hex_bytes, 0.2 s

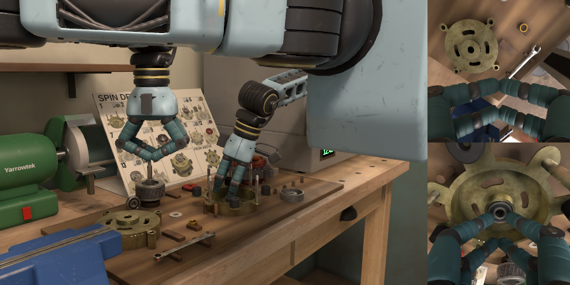R 25 263 843, -32 94 7, -22 0 -98, 13, tips 18 -13 131, 19 16 132, -19 6 130, -19 -7 130. L -103 154 643, 0 100 0, 100 0 -7, 0, tips 19 7 108, 19 -7 109, -19 -7 109, -19 6 109. Base. Camera 318, 0 18 98, 100 0 0

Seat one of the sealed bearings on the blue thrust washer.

80580080F800800800FE6800800800800800800800800800800800800800800800800800800FFF800800800800800800800800800800800800800800800
